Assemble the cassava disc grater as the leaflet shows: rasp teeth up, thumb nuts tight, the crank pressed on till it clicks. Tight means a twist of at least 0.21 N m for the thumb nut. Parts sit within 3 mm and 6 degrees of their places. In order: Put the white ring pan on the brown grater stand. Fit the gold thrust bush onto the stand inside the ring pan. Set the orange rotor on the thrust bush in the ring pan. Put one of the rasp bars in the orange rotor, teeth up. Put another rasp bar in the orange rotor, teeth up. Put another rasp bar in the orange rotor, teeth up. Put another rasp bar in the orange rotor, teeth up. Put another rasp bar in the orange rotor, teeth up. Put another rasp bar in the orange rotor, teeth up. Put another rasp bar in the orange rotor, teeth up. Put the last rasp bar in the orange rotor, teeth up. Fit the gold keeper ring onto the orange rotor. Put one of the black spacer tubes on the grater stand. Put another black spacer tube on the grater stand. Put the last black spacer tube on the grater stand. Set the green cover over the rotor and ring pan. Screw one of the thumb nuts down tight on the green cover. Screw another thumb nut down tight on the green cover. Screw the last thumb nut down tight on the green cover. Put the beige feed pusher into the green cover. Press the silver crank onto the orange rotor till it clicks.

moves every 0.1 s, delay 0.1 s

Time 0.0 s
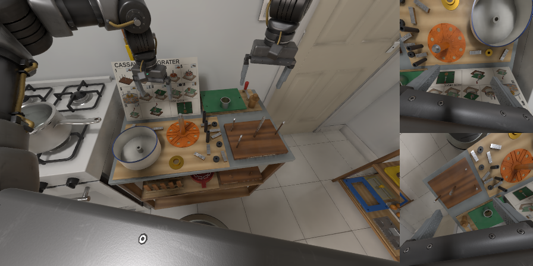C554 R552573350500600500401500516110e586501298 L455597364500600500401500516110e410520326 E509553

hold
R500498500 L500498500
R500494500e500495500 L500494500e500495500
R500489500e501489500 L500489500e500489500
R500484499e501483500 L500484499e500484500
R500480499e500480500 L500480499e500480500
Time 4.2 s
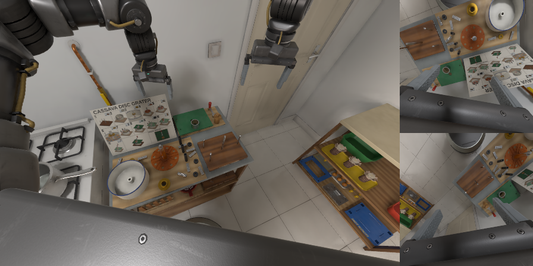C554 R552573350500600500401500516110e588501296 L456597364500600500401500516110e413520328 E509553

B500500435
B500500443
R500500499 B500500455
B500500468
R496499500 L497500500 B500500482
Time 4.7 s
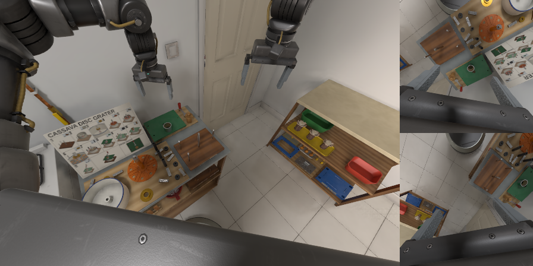C554 R552573350500600500401500516110e586501297 L456597364500600500401500516110e411520327 E509553

L496500500 B502500490
L495500499 B509500482
L499500500 B517499467
B522499456
L508502505 B522499459
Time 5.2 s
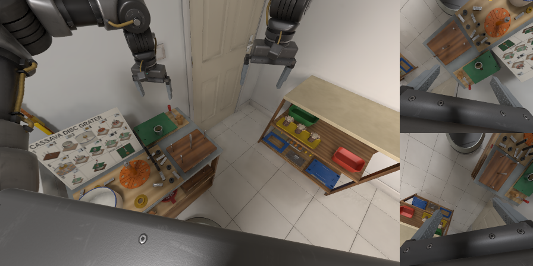C553 R552572350501600500401501516110e590501299 L456597365501600500401501516110e414520330 E509553

B515500472
hold
R492495492 L492497492
hold
R494496491
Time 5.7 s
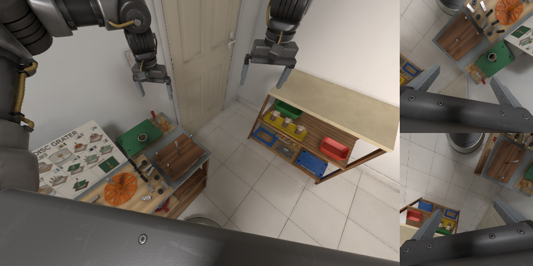C554 R552573349500600499401500516110e585501296 L455597363500600499401500516110e408520323 E509553

hold
hold
hold
hold
hold
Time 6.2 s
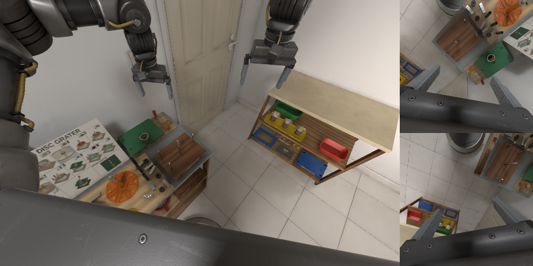C554 R552574349500600500401500516110e584501297 L455597364500600500401500516110e409520324 E509553

hold
E506502
E527507
E555515
E578521
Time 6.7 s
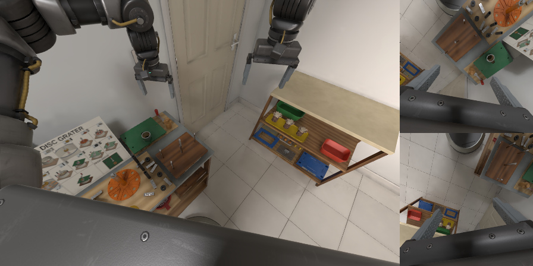C555 R559572347500600500402500522110e590501294 L464596367500600500402500522110e416520332 E513554

E581522
R498499498 E561516
hold
hold
hold
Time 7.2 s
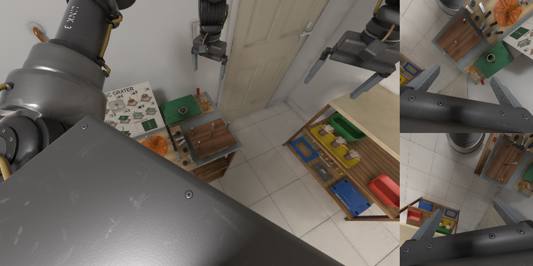C560 R596570323500600500415500552110e608499263 L512594373500600500415500552110e456518355 E532559

hold
hold
hold
R507499494e505497494 L496496497500500500460
R518500488e510491486 L491494494500500500460e490492497
